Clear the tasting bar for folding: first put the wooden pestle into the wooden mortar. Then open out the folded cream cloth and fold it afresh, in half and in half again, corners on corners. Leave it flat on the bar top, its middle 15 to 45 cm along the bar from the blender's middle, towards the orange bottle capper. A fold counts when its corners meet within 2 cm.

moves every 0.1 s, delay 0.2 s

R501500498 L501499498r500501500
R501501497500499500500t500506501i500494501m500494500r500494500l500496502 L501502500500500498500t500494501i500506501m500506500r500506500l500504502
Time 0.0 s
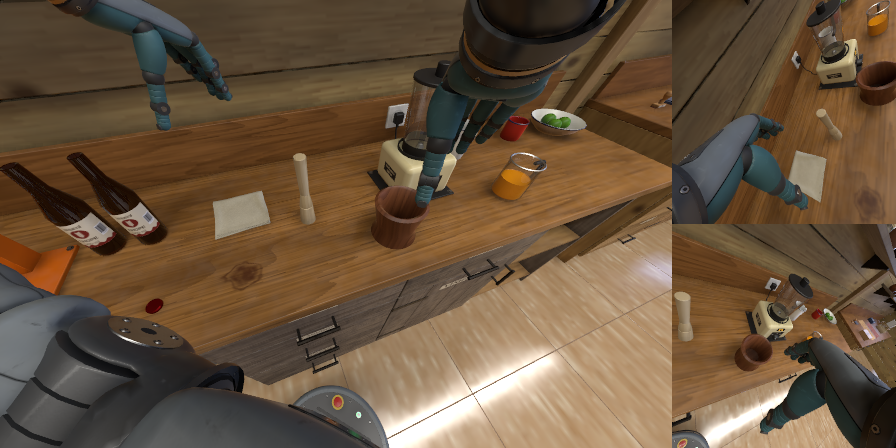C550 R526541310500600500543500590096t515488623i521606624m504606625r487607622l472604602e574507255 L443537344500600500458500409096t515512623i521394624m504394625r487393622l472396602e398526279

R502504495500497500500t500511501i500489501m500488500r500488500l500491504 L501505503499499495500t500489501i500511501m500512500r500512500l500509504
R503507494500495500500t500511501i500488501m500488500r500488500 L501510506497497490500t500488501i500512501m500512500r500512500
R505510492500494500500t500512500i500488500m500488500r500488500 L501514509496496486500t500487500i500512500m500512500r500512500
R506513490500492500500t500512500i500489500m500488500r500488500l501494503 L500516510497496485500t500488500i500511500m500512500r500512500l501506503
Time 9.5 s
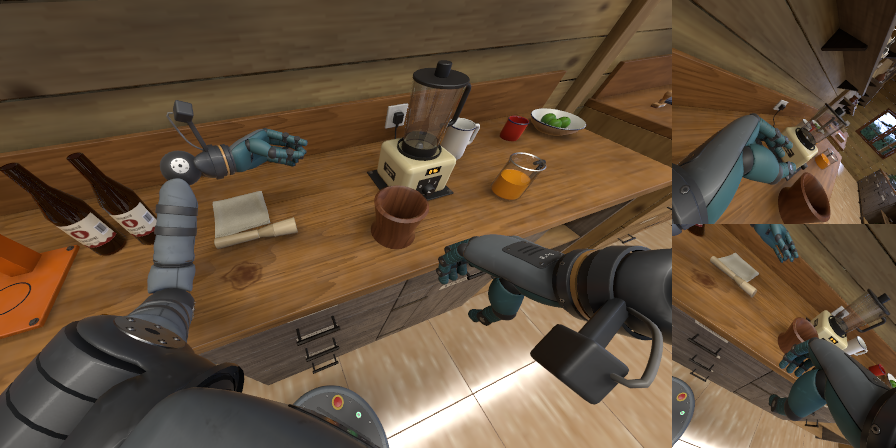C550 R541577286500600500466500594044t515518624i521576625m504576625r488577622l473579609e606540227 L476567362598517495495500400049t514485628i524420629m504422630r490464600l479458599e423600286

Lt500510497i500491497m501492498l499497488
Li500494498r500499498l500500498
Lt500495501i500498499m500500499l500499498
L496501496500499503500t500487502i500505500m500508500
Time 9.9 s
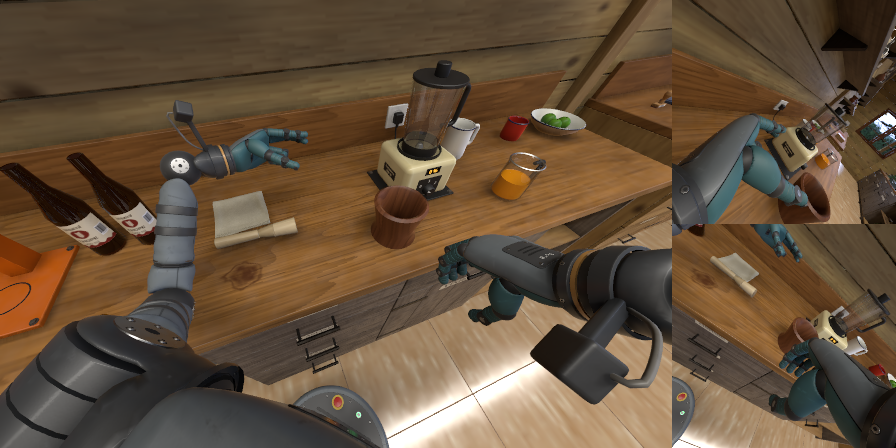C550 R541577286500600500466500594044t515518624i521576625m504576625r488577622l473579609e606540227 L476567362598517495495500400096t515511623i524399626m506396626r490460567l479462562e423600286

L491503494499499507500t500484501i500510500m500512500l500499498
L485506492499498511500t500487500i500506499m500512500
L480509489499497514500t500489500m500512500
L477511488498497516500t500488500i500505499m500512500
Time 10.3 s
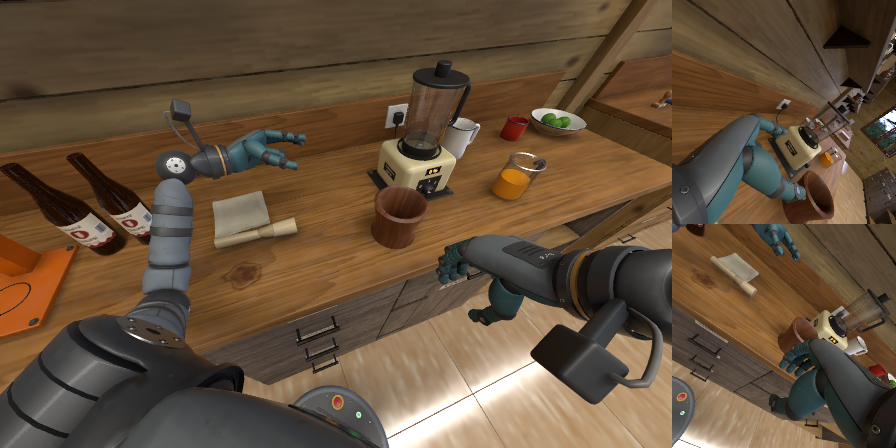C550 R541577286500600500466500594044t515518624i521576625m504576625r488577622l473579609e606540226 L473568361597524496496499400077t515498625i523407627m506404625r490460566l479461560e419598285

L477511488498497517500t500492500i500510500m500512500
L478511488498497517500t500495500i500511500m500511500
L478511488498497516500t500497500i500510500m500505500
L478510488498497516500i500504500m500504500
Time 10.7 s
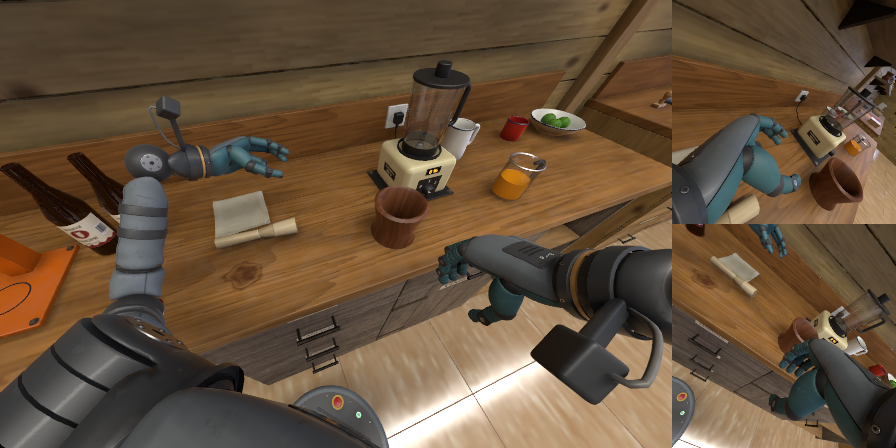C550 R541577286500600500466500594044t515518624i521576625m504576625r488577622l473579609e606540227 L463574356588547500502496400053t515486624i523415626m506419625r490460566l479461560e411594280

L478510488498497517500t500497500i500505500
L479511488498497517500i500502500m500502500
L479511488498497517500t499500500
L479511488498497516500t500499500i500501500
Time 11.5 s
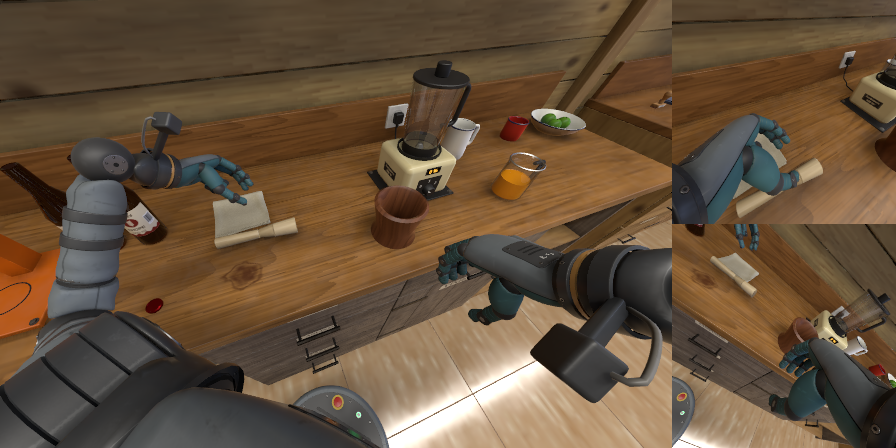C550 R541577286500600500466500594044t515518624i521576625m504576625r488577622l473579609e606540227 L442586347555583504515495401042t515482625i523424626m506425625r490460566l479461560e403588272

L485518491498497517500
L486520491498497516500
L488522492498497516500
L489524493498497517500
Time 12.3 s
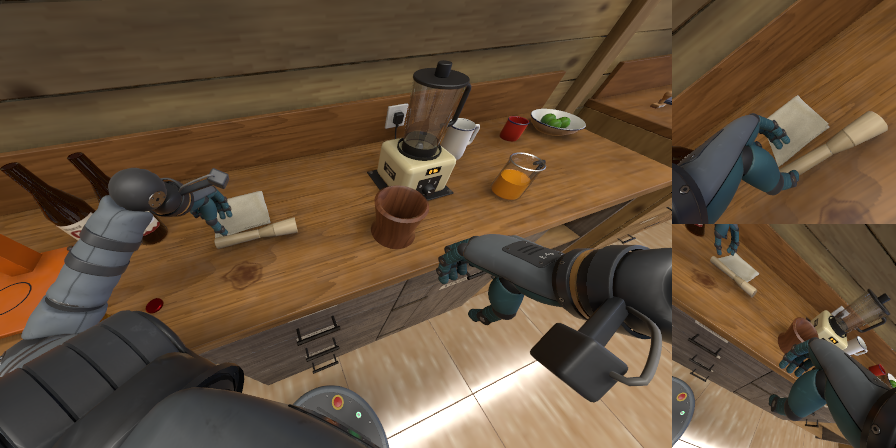C550 R541577286500600500466500594044t515518624i521576625m504576625r488577622l473579609e606540227 L428605341508600501526499403042t515482624i523424626m506425625r490460566l479461560e400586265

L499503498
hold
L500499499
Lt500498500i500503500m500502500
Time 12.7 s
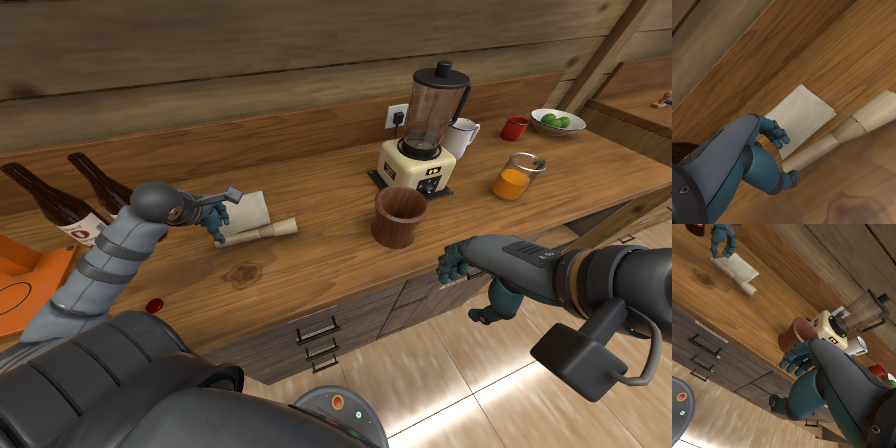C550 R541577286500600500466500594044t515518624i521576625m504576625r488577622l473579609e606540227 L426608340500600500528500404042t515482624i523424626m506425625r490460566l479461560e400586264

L500505498t500497500i500502500m500501500
L500511499t501492499i500505499m500504499r500499498l500500499
L500515499t500499500i500502500m500501500r500499500l501500500
L501517498i500501500m500501500l501500500
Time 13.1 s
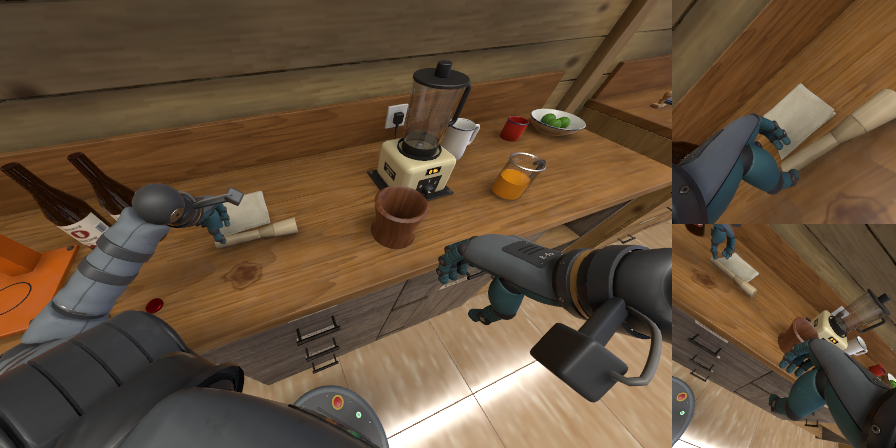C550 R541577286500600500466500594044t515518624i521576625m504576625r488577622l473579609e606540227 L426611340500600500528500404036t515478624i523427626m506427625r490460566l479461559e400587263

L501516498r500500501
L500514499t500501500
L500509499
hold
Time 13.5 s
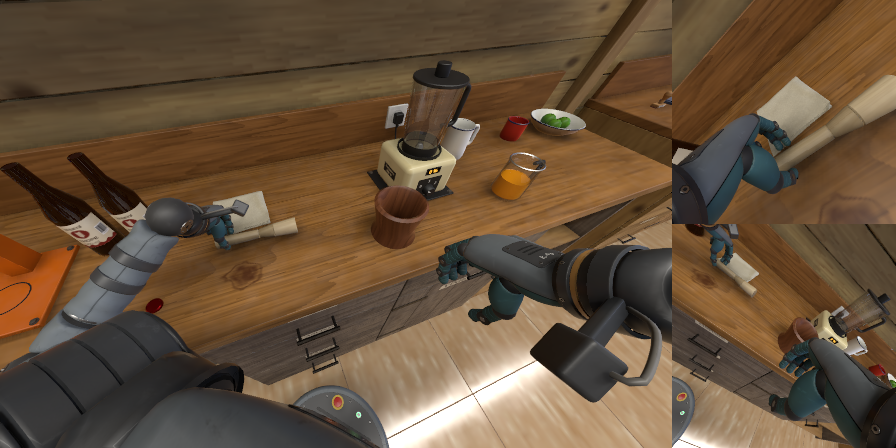C550 R541577286500600500466500594044t515518624i521576625m504576625r488577622l473579609e606540227 L426618340500600500528500404036t515479624i523428626m506428625r490459566l479461559e401589260

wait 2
Lt500495500i500505500m500504500
hold
Lt500495500i500506500m500504500
Lt500496500i500506500m500504500
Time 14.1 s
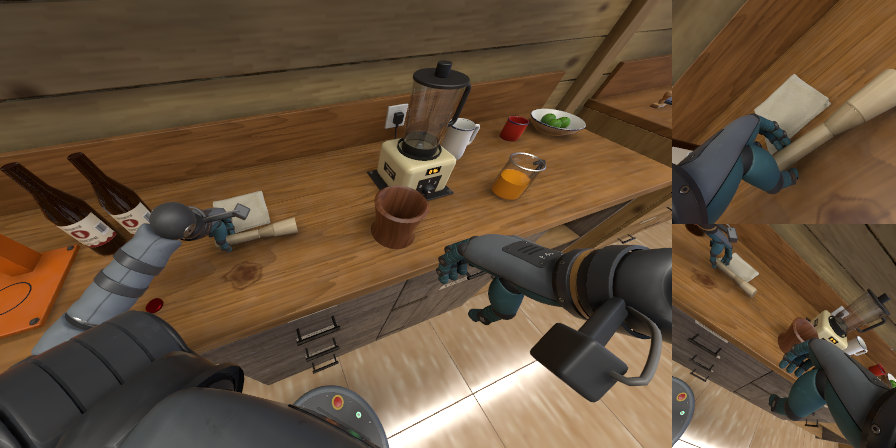C550 R541577286500600500466500594044t515518624i521576625m504576625r488577622l473579609e606540227 L426619340500600500528500404031t515477624i523431626m506430625r490459566l479461559e401590259

Lt500496500i500506500m500504500
Lt500501500i500500499m500505500
Lt500497499i500503499m501500500
Lt500492498i500504499m500501499r500500499l500500499
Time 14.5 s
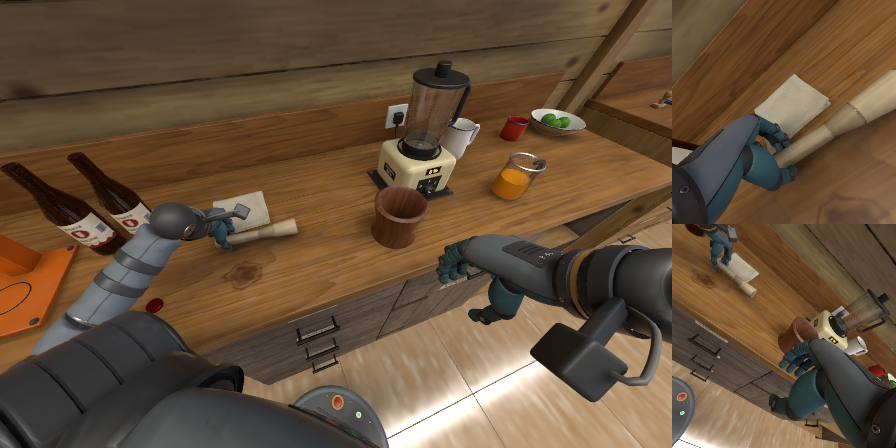C550 R541577286500600500466500594044t515518624i521576625m504576625r488577622l473579609e606540227 L426619340500600500528500404025t515475625i524435626m506434625r490459566l479461559e401590259

Lt501490498i500505499r500500497l500500497
Lm500502499
Li499505499r500500497
Lt501493499r500500497l500500498
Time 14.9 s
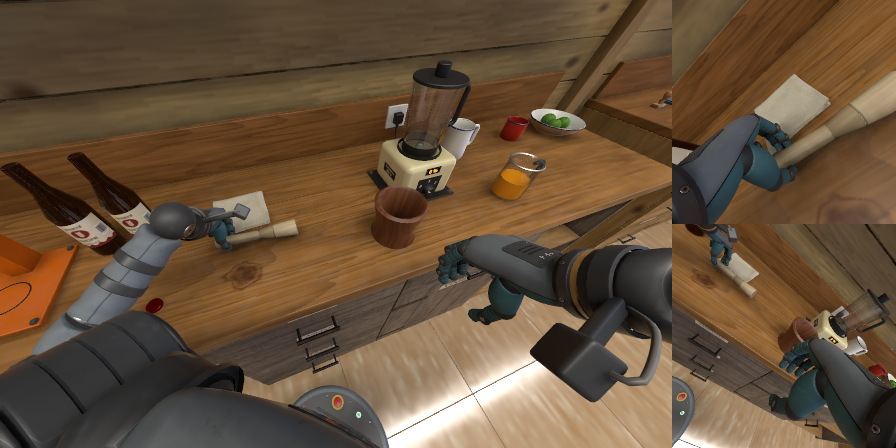C550 R541577286500600500466500594044t515518624i521576625m504576625r488577622l473579609e606540227 L426619340500600500528500404024t515474624i524436626m506434625r490460564l479461558e401590259

Ll500500498
L501495499r500500497l500500498
L502486499e496492509
L505475500r500499498l500499498
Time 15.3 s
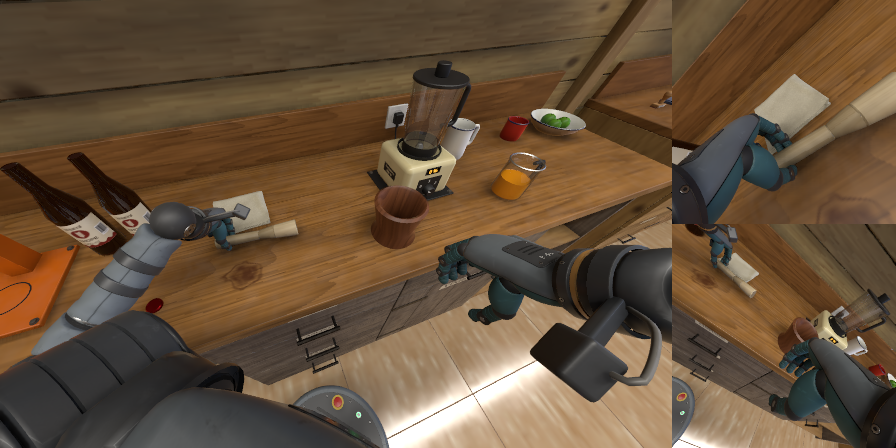C550 R541577286500600500466500594044t515518624i521576625m504576625r488577622l473579609e606540227 L426619340500600500528500404024t515474625i524436626m507434625r490460561l479461555e401589260

L509466501
L513462502
L516463503
L519465504
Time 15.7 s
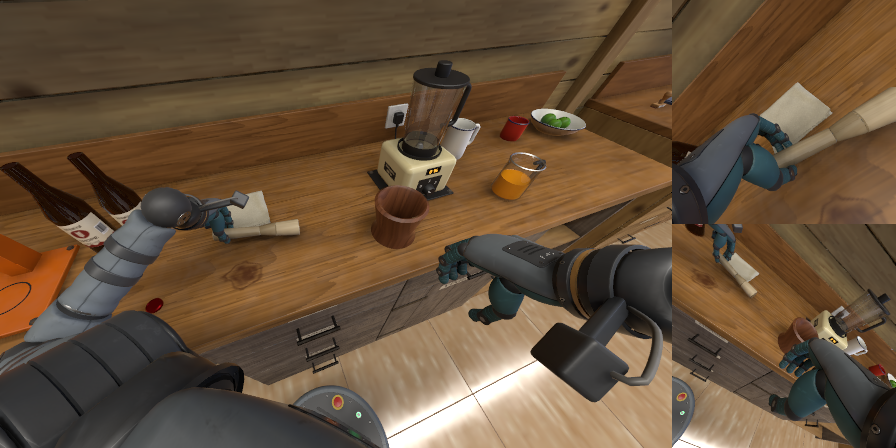C550 R542577286500600500466500594044t515518624i521576625m504576625r488577622l473579609e606540227 L429607341500600500528500404024t515474625i524436626m507434625r491459559l479460553e399584268

L523467504
L526470505
L528472506e495442528
L528475506e497424522
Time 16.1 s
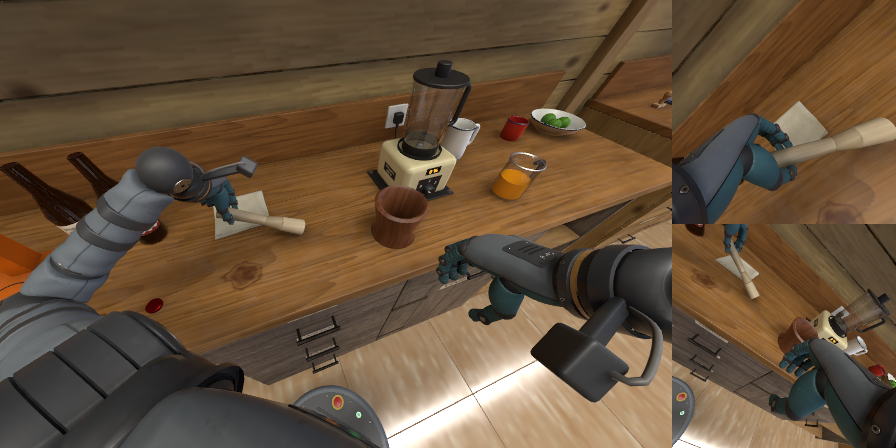C550 R541577286500600500466500594044t515518624i521576625m504576625r488577622l473579609e606540227 L438592343500600500528500404023t515474625i524435626m507435625r491459559l479460553e398570282

L528479505
L529483505
L532486507
L536487508
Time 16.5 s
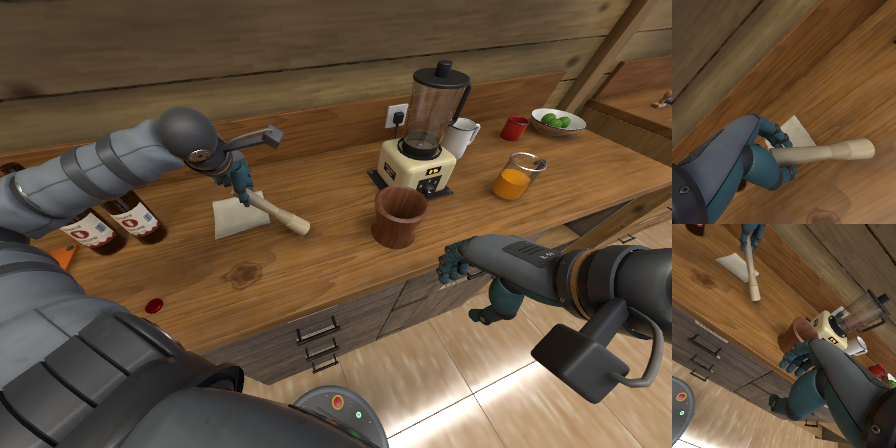C550 R541577286500600500466500594044t515518624i521576625m504576625r488577622l473579609e606540227 L450582346499600500528500404023t515473625i524435626m507436624r491459559l479460553e399537289

L539491508t502494499i499506498r499499499l500499500
L538495508
L532498506
L525499505
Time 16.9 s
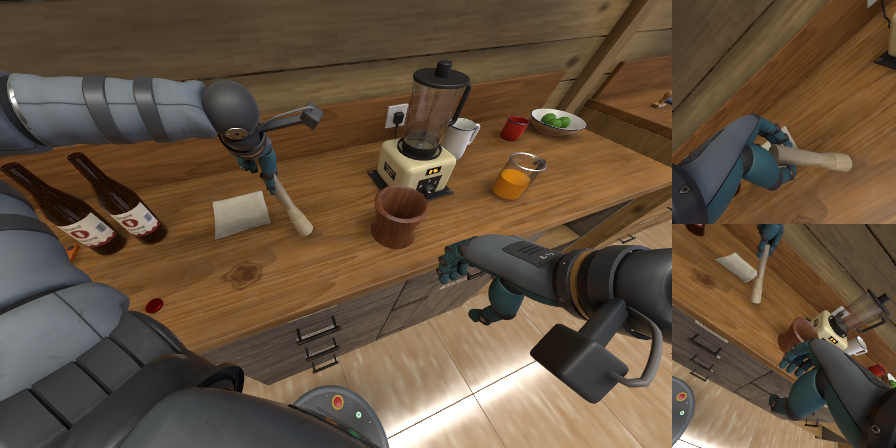C550 R541577286500600500466500594044t515518624i521576625m504576625r488577622l473579609e605540227 L467578351500600500528500404022t515473625i524436626m507436624r490458558l478459553e414517297

L514499502
L504499500
hold
L499499499500500500500
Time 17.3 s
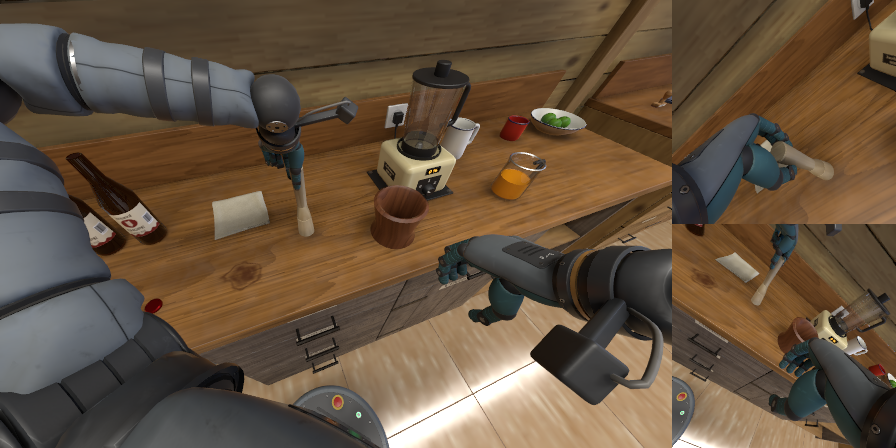C550 R541577286500600500466500594044t515518624i521576625m504576625r488577622l473579609e605540226 L474578352500600500528500404022t515473625i524436626m507436624r490458558l478459553e421513300

hold
Lt502495499i499505499
Lt501498500i500502500
L499500499t500501500i500499500
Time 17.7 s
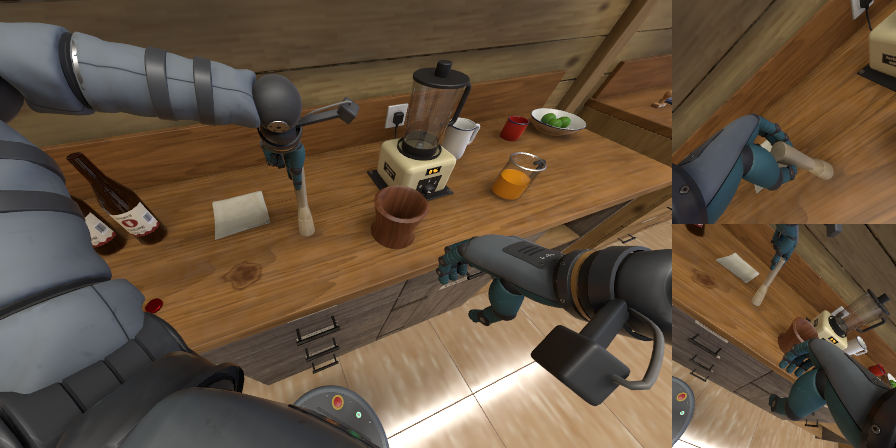C550 R541577286500600500466500594044t515518624i521576625m504576625r488577622l473579609e605540226 L475578352500600500528500404022t515473625i524436626m507436624r490458558l478459553e421513300

Li500499500m500498500
L500501498t500502500i500498500m500497500
L503501498t500502500i500497500m500496500
L505501498t500504500i500496500m500496500
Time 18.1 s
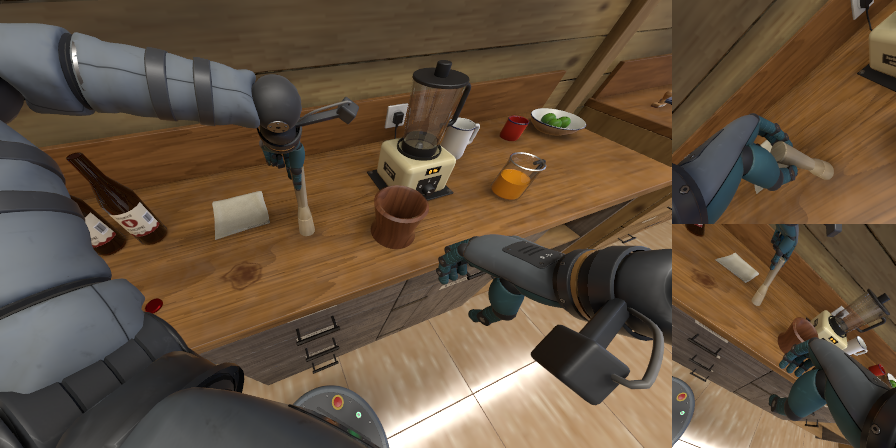C550 R541577286500600500466500594044t515518624i521576625m504576625r488577622l473579609e605540227 L474578352500600500528500404025t515475625i524434626m507435624r490458558l478459553e421514300

L504500499m500498500
Lt500502500i500497500r500500502l500500501
Lt500500499m500499501r500502503
Lt500499500r501503504l501503503
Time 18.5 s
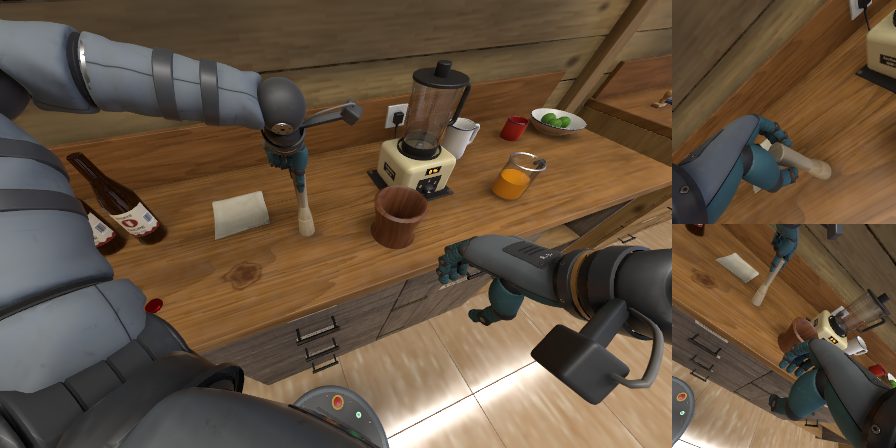C550 R541577286500600500466500594044t515518624i521576625m504576625r488577622l473579609e605540226 L476579352500600500528500404033t515478625i524430626m507431624r490458558l478459553e423513301

Lt500499500r500502504l501502504
Lm500499500r500501503l500501502
Lr500500502l500500502
L499500499r500500502l500500502
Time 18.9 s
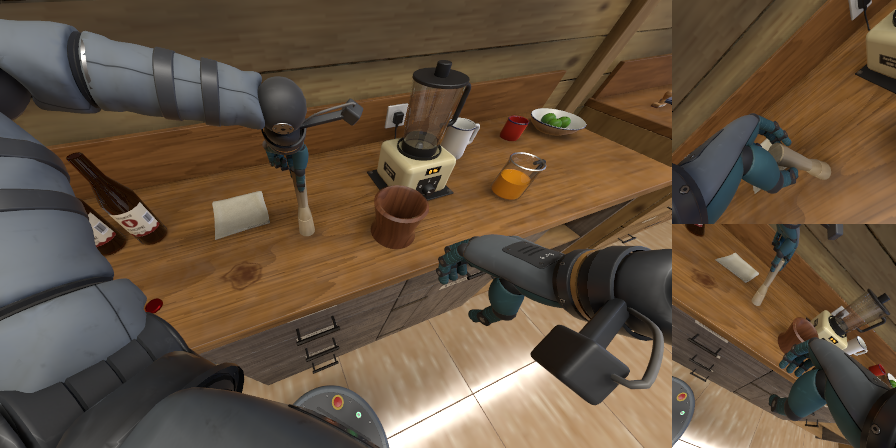C550 R541577286500600500466500594044t515518624i521576625m504576625r488577622l473579609e605540226 L476579352500600500528500404033t515478625i524429626m507430625r490461563l479461557e423513301

hold
Li500501499r500499501l500500502
Lr500499501
hold
L500499498t500494500i500504500m500505500
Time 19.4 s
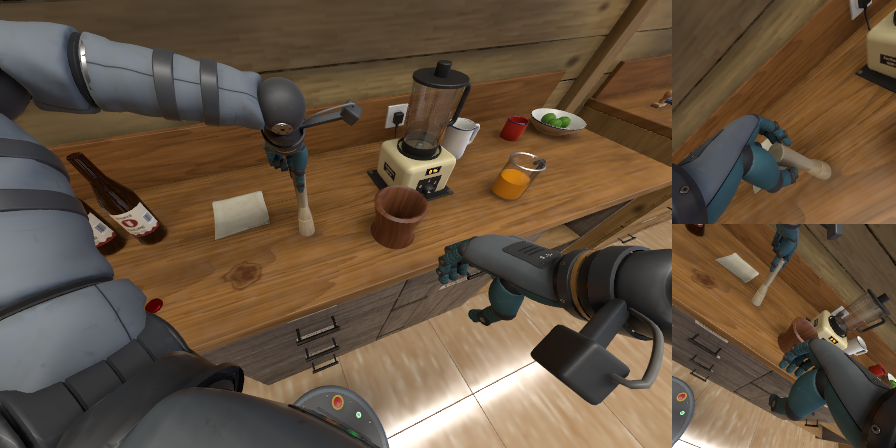C550 R541577286500600500466500594044t515518624i521576625m504576625r488577622l473579609e605540226 L476579352500600500528500404033t515478625i524430625m507429625r490460566l478461560e423513301

hold
L500499498t500494500i500504500m500505500
Lt500494500i500504500m500505500
L500500498t500500499i499500500m500505500
Lt500498499i499500500m500501500
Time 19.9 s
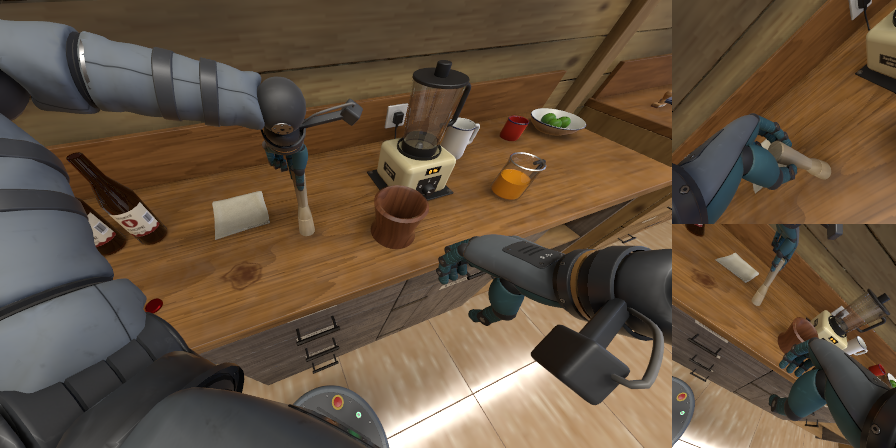C550 R541577286500600500466500594044t515518624i521576625m504576625r488577622l473579609e605540227 L476579352500600500528500404023t515472625i524433625m507435625r490460566l478461560e422513301

Lt500493498i499502499m499501499r500500499l501500499
Lt500491498r500500497l501500497
Lt500494499
L500499499m500502499r500500497l500500497
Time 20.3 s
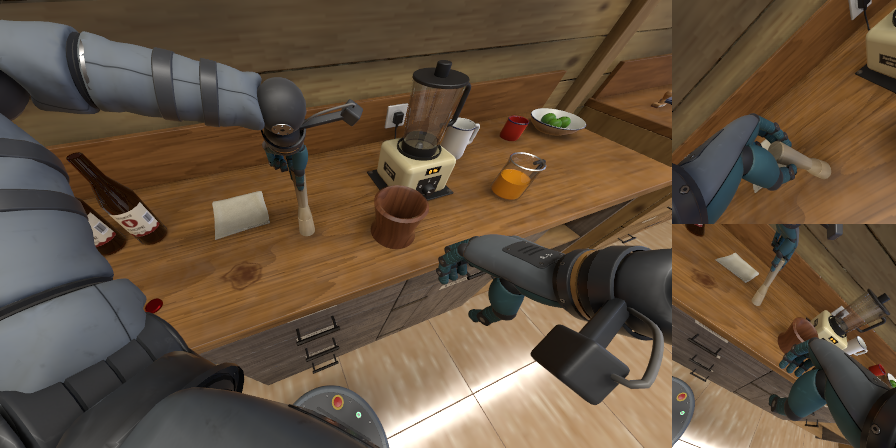C550 R541577286500600500466500594044t515518624i521576625m504576625r488577622l473579609e605540226 L476579352500600500528500404022t515471624i523433625m506435625r490460564l479461558e423513301

Li500504499r500499497
L499498498500502500500t501494499l500499498
L497494497500506500500r500499498
L494491496501511500500l500499499
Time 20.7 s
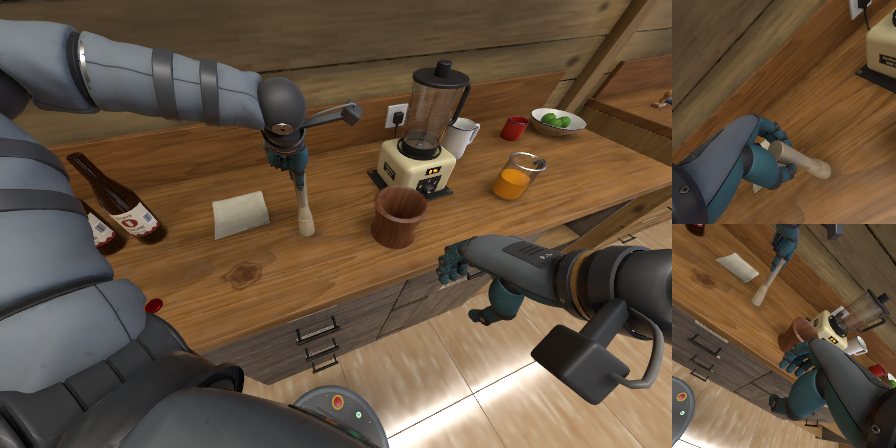C550 R541577286500600500466500594044t515518624i521576625m504576625r488577622l473579609e605540226 L476578352500600499525500403022t515471624i524433625m506435625r490459561l479460555e422513300

L491489494501515500500r500499499l500499499
L489489493500517500500m500503499r500499499
L486492492499518500500t501493498i499504499r500499498l500500499e472525489
L485496491500518500500l500500499
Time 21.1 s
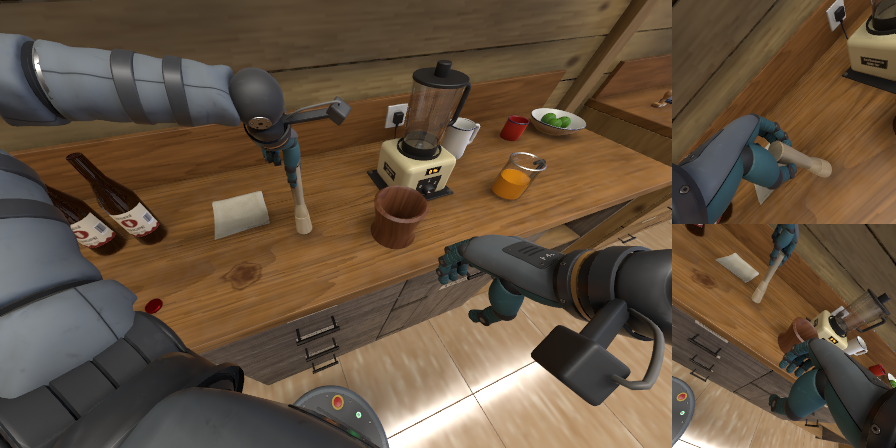C550 R541577286500600500466500594044t515518624i521576625m504576625r488577622l473579609e606540226 L472575350500600500506500400022t515471625i524433625m506435625r490458560l478459554e413518296

L484498491500518500500l500500499
L484499490500518500500
L485499490500518500500
L485499490500518500500
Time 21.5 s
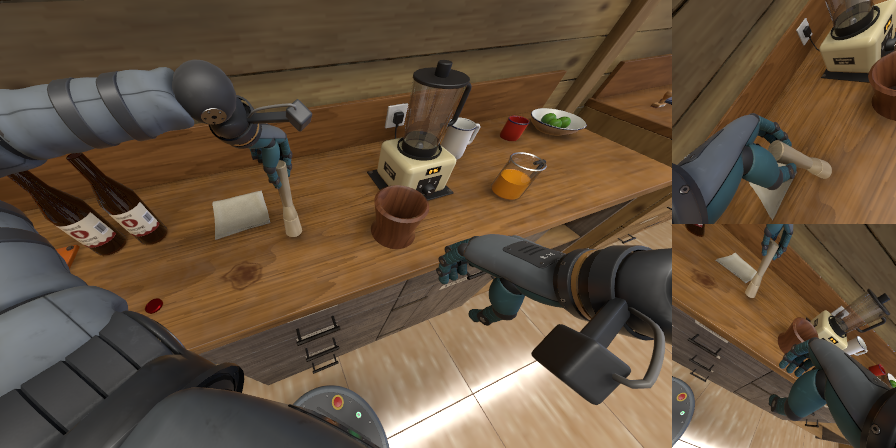C550 R541577286500600500466500594044t515518624i521576625m504576625r488577622l473579609e606540226 L465574346500600500475500403021t515471624i524433625m506436625r490458558l478459553e401533290

L484498490500518501500
L485498490500519501500
L485499490500519500500
L485498490500518500500
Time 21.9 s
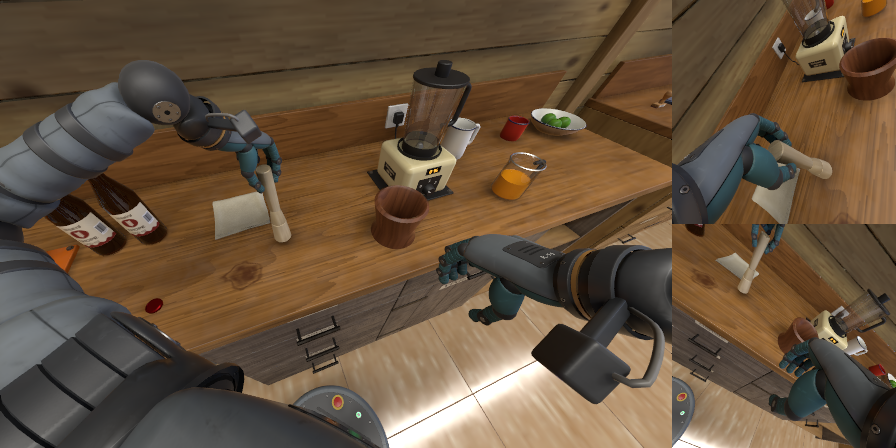C550 R541577286500600500466500594044t515518624i521576625m504576625r488577622l473579609e606540226 L458573342500600500450500414021t515471624i524433625m506436625r490458558l478459553e396552287

L484498490500518501500
L485498490500518501500
L487498491500516500500
L491498493500512500500
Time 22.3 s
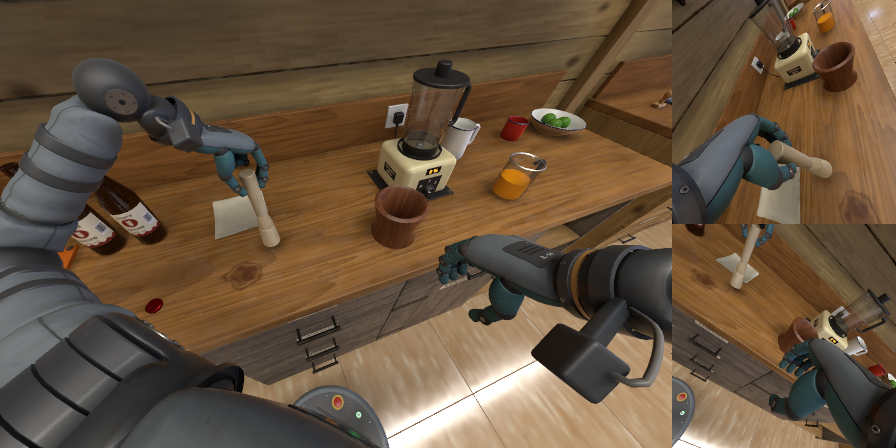C550 R541577286500600500466500594044t515518624i521576625m504576625r488577622l473579609e606540227 L451573339500600500428500430021t515471624i524433625m506436625r490458558l478459553e397564285

L496499496
hold
hold
L500499498
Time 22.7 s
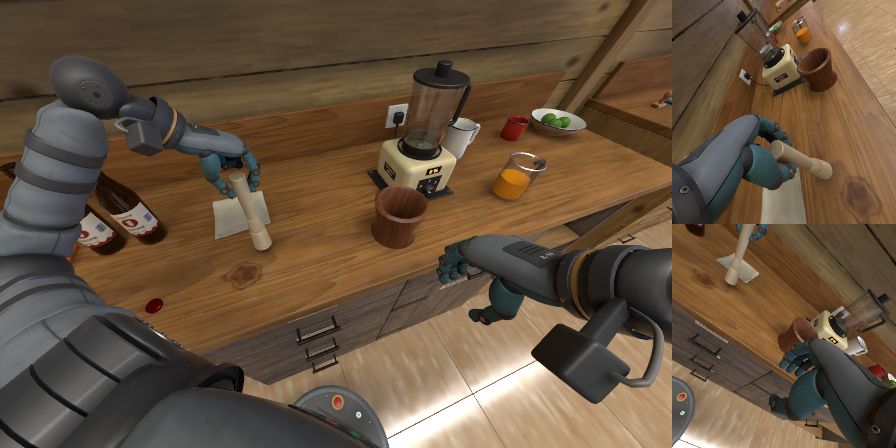C550 R541577286500600500466500594044t515518624i521576625m504576625r488577622l473579609e606540227 L449573338501600500423500436021t515471624i524433625m506436625r490458558l478459553e398566285

hold
hold
Le504506504
Le507511507
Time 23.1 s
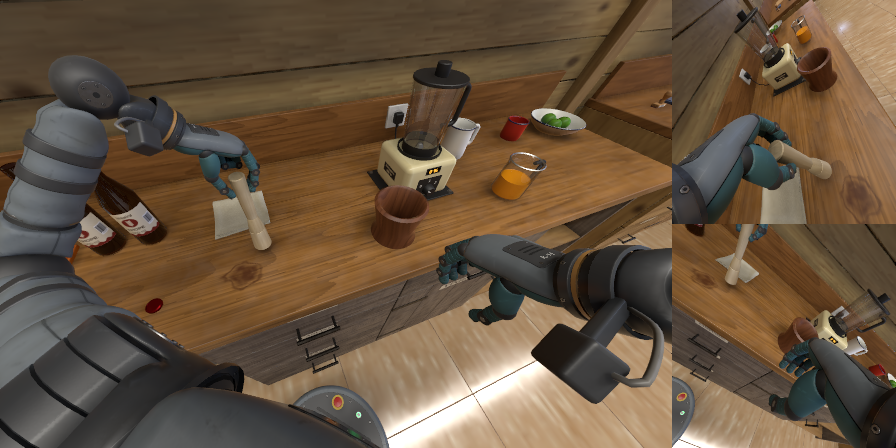C550 R541577286500600500466500594044t515518624i521576625m504576625r488577622l473579609e606540227 L449573338500600500423500436021t515471624i524433625m506436625r490458558l478459553e398566285

Le508511508
Le509510509
Le511511510
Le511510510
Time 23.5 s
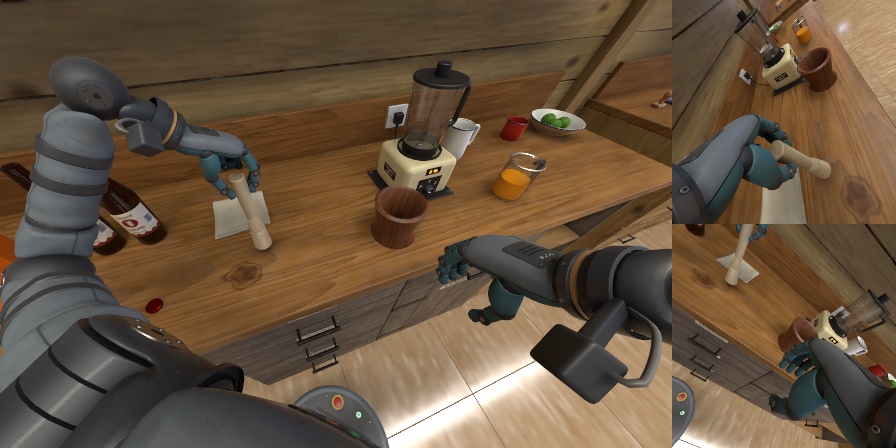C550 R541577286500600500466500594044t515518624i521576625m504576625r488577622l473579609e606540226 L449573338500600500423500436021t515471624i524433625m506436625r490458558l478459553e401572288

L507496499
L516491501
L521489502
L522489502
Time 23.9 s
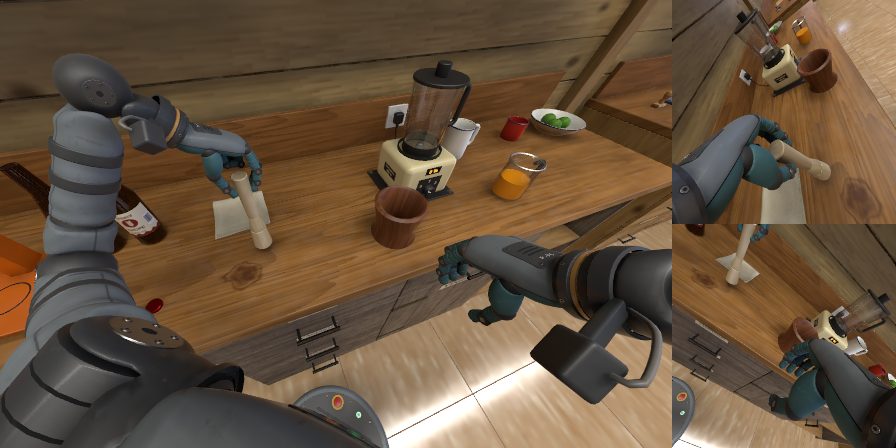C550 R541577286500600500466500594044t515518624i521576625m504576625r488577622l473579609e606540226 L453572338500600500423500436021t515471624i524433625m506436625r490458558l478459553e404571292

L521489501501501500500t500493499i499505499r499500499l501500499
L521489501
L521489502500500499500e507484513
L525487503e519498524
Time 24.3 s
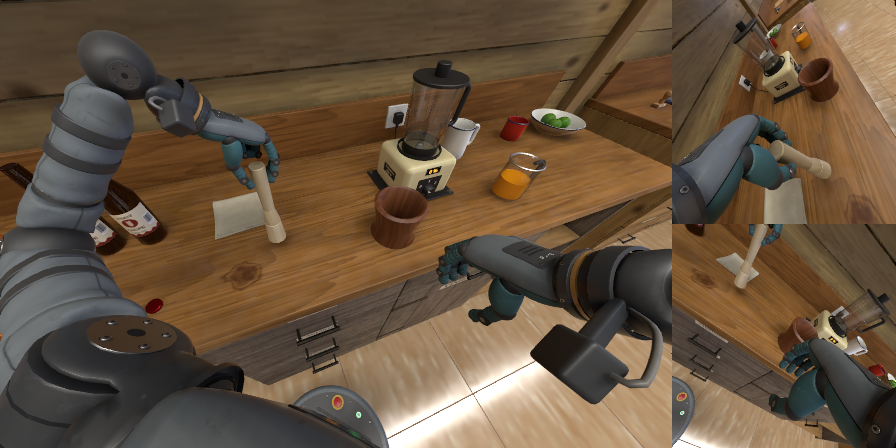C550 R541577286500600500466500594044t515518624i521576625m504576625r488577622l473579609e606540227 L462567340499600500423500437021t515471625i523433625m506436625r490458557l479459552e402560294

L530485503
L535483504
L540480505e539491532
L544477505e537480527
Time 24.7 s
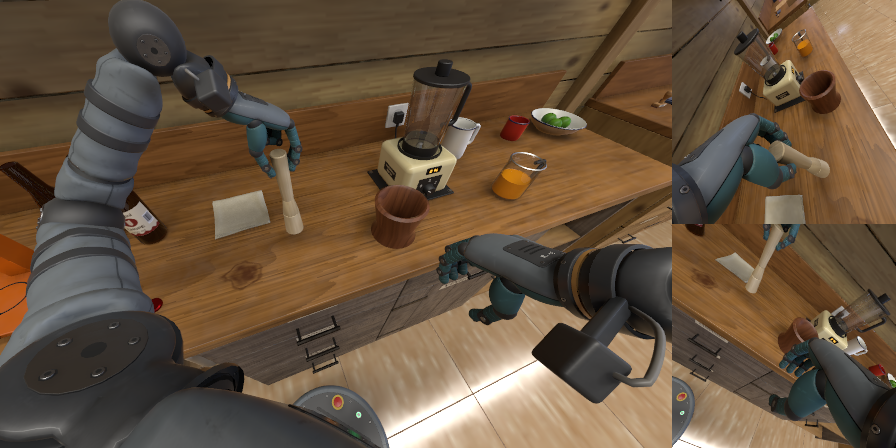C550 R541577286500600500466500594044t515518624i521576625m504576625r488577622l473579609e606540226 L474561342500600499423500436021t515471625i523433625m506436625r490458557l479459552e414559307

L545476505e536475523
Re500502501 L546477505e536475519
L546478505e541477516
L546481506
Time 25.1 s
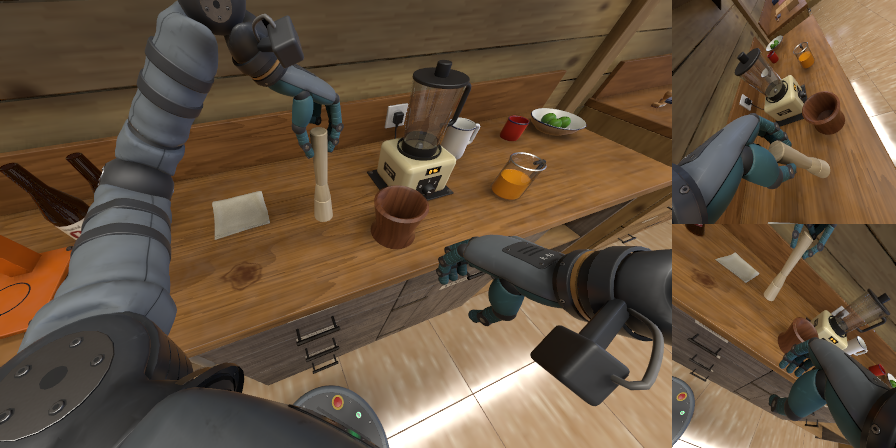C550 R541577286500600500466500594044t515518624i521576625m504576625r488577622l473579609e605540226 L494552345500600499423499436021t515471625i523433625m506436625r490458557l479459552e430550317

L547486506
L548490506
L548493506
L547496506
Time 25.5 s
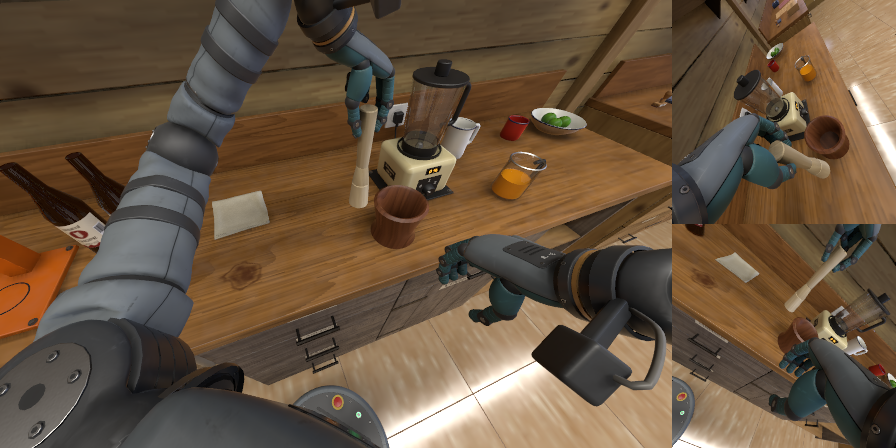C550 R541577286500600500466500594044t515518624i521576625m504576625r488577622l473579609e605540226 L517545349500600499423499436021t515471625i523433625m506436625r490458557l479459552e448542321

L544502506
L535511505
L519524503
L506533501
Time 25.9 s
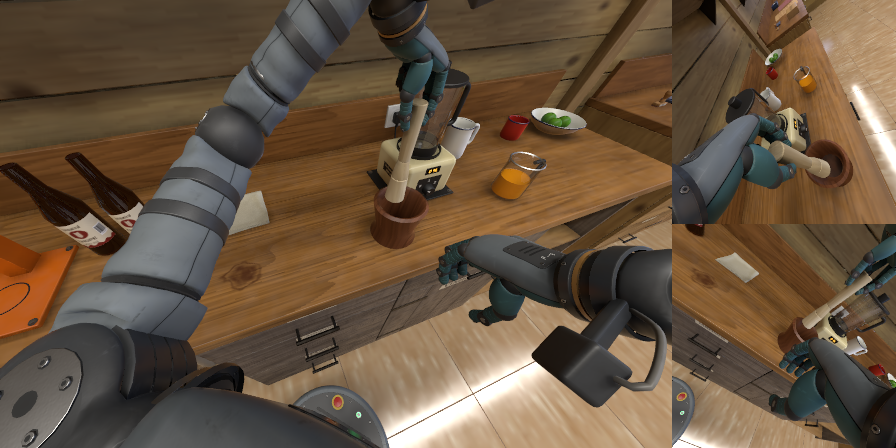C550 R541577286500600500466500594044t515518624i521576625m504576625r488577622l473579609e605540227 L535548351500600500423499436021t515471625i523433625m506436625r490458557l479459552e464539320

L499536499
L498534499
L498529499
L499521499
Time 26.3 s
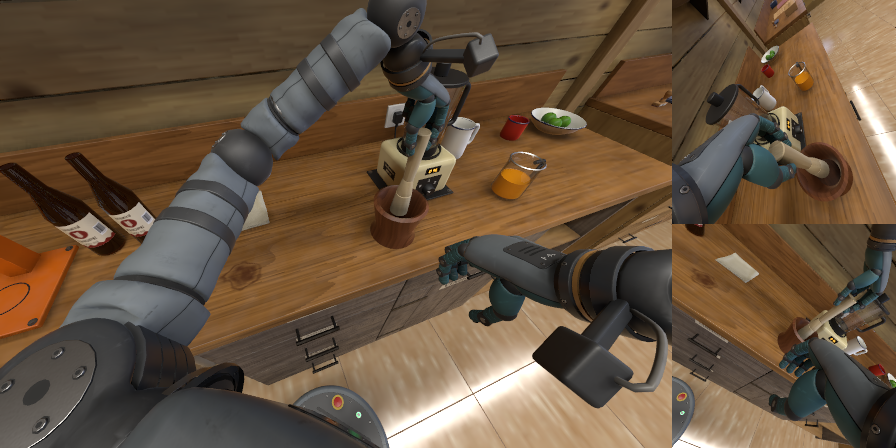C550 R541577285500600500466500594044t515518624i521576625m504576625r488577622l473579609e605540226 L536562351500600500423500436021t515471625i523433625m506436625r490458557l479459552e462549322

L499510498
hold
hold
L499499499
